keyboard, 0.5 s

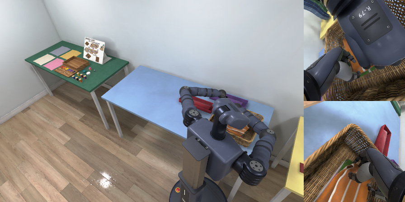R 481 1274 1012, 21 98 -5, -82 21 53, 19, tips 15 24 124, 15 70 125, 7 44 74, -10 40 66, -21 39 59. L 536 1273 1095, -8 100 5, -84 -9 54, 19, tips 15 -23 125, 15 -70 126, 6 -44 74, -10 -40 66, -22 -39 60. Base. Camera 1336, -7 69 72, 99 10 0

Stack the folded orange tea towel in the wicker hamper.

R> d1 r42 s1 i1 j1 x1 L> d1 r41
